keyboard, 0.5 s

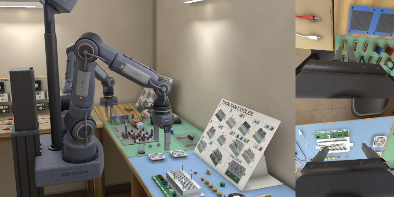R 53 444 1226, 0 100 0, -31 0 95, 110. L -258 561 2068, 0 100 0, 95 0 31, 18. Base. Camera 605, 0 21 98, 100 0 0

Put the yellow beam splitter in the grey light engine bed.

L> f9 x18
